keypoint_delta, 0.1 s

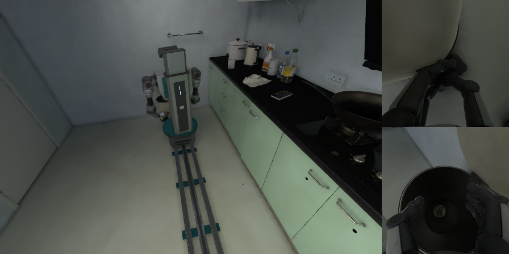R -443 1036 2094, -72 58 37, 33 -17 93, 87, tips 0 -54 145, 23 51 147, 0 51 147, -23 52 147. L -432 1385 1972, 17 87 47, 82 13 -55, 0, tips 0 -1 142, 23 10 140, 0 -11 149, -23 8 140. Base. Camera 1422, -4 61 79, 100 6 0

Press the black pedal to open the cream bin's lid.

R500500500498502496501500505t500500500i500500500m500500500r500500500 L500503502506501496498500501t500494497i500492504m500515494r500495504 B500500500
